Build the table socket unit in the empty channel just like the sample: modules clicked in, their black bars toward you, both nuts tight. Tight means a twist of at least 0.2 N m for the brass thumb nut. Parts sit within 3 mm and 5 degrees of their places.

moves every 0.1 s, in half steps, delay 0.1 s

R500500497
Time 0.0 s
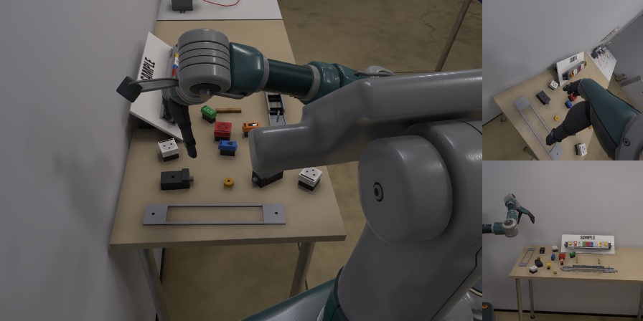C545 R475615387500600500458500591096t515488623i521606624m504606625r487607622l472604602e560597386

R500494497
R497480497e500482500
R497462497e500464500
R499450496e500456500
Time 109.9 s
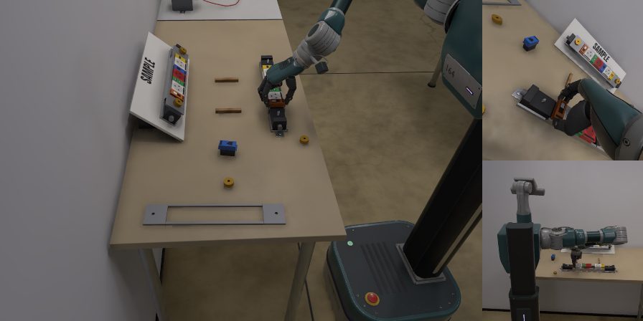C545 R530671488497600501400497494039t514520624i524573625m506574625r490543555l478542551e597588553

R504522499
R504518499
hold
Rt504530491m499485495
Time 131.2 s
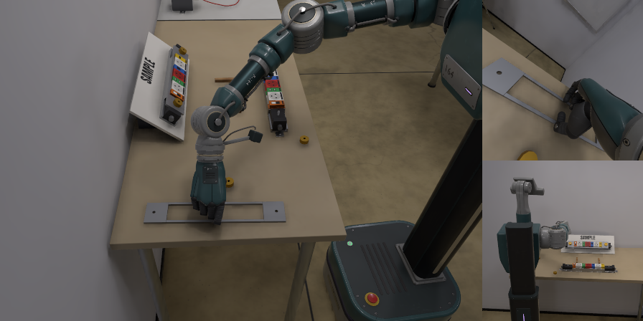C545 R490683391500600500501500400011t517529605i518566605m507544568r490541561l478540555e540603469

R501486501t498485506i498515507m500500505r500498503l500500502
R500486503t498487504m500500504r500499503l500500502
R501490504r500500502
R501494507
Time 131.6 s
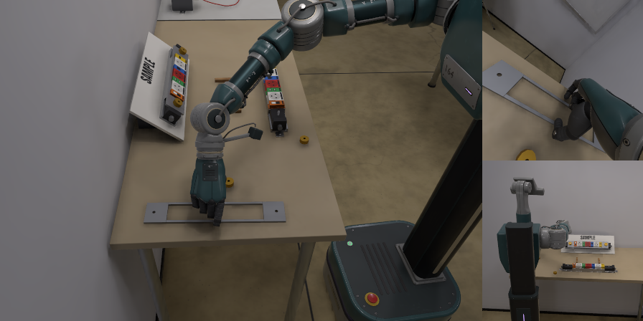C545 R490680391500600500501500400032t515515612i516580613m507544573r490539564l478540558e539601470

R501498504500498500500r500501501l500499501
R503500500
R506502497
R504504499
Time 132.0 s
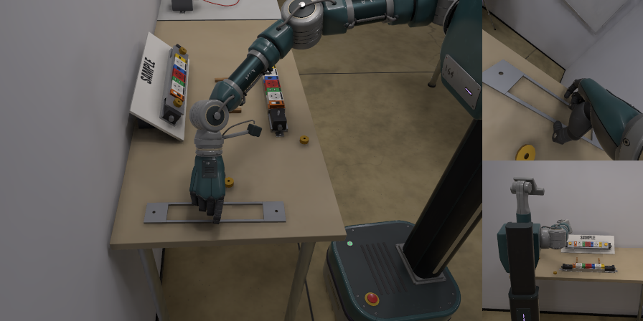C545 R490680392500600500502500400036t515512612i515581613m507544574r490540566l478539559e539601471

R503506500
R501506499
R501504499
R503504500
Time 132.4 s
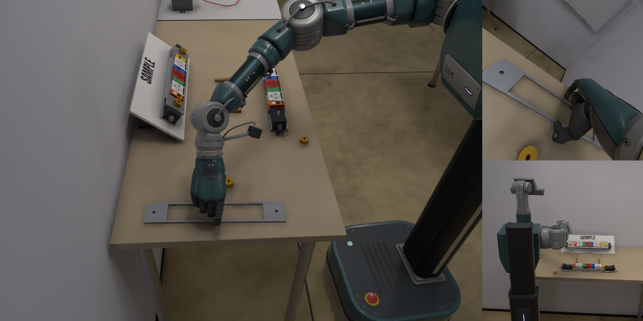C545 R490681392500600500502500400036t515512612i515581613m507544574r490540566l478539559e540602470

R503502500
hold
R503500497
hold
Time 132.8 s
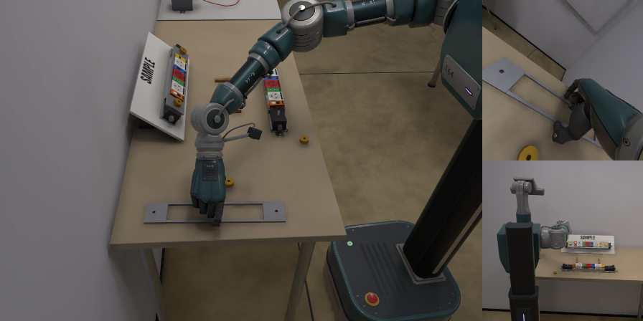C545 R490682393500600500502500400036t515512612i515581613m507544574r490540566l478539559e540602470

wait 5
R501500499
R500502500
R503504500
R503506500501502499500
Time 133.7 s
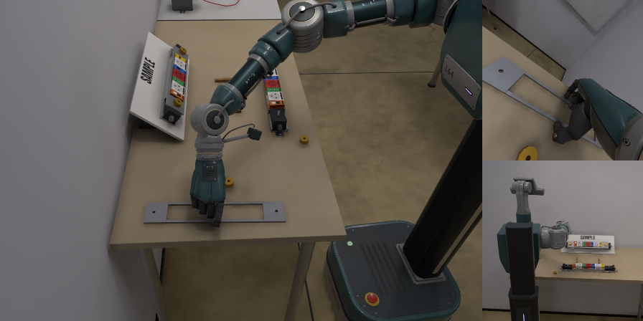C545 R489682392500600500502500400036t515512612i515581613m507544574r490540566l478539559e540603470

R503506500
R503504500500500500500
Ri499500500
hold
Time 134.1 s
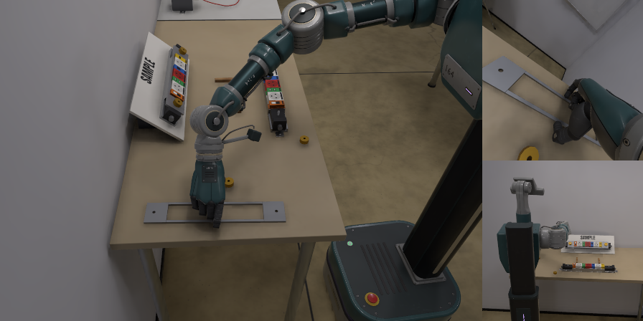C545 R490683392500600500502500400036t515512612i515582613m507544574r490540566l478539559e540604469

hold
Rt501505499i501495499
Ri501494499m500500498r500500498l501500499
R503500497r500500497l501501498
Rt500504500m500500497
hold
R503500500l500500499
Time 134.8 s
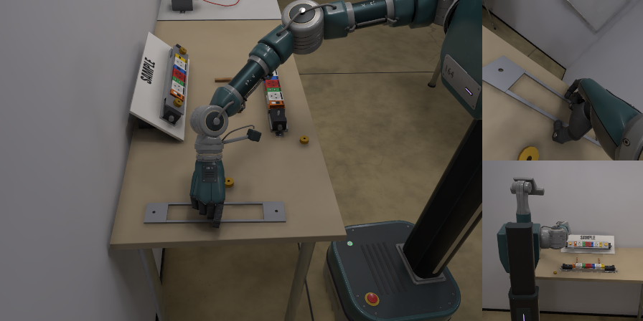C545 R490683392500600500502500400035t515513611i515581612m507544571r490540564l479540557e540604469

Rr500500499
R503498500
hold
hold
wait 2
